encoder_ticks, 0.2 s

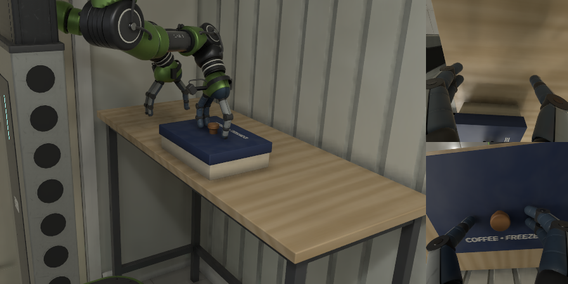R joints -25 -19 104 -37 -101 -68, 310 -187 86, 0 0 -100, -1 100 0, 86, tips 0 -47 146, 12 54 145, -12 57 145. L joints -39 -25 105 -31 -51 -128, 313 92 70, 0 0 -100, 100 1 0, 117, tips 0 68 145, 12 -66 147, -12 -67 146. Torso joints 842. Base. Camera -376 -1239 497, 51 79 -34, 85 -53 3
1767,1834,3227,1628,897,1274,86,0,-47,146,12,54,145,-12,57,145,1609,1764,3244,1693,1464,597,117,0,68,145,12,-66,147,-12,-67,146,842,0,0,2048

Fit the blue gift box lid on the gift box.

1767,1834,3225,1630,900,1274,55,0,-30,144,12,36,146,-12,36,146,1609,1764,3244,1693,1465,597,117,0,68,145,12,-66,147,-12,-66,146,842,0,0,2048
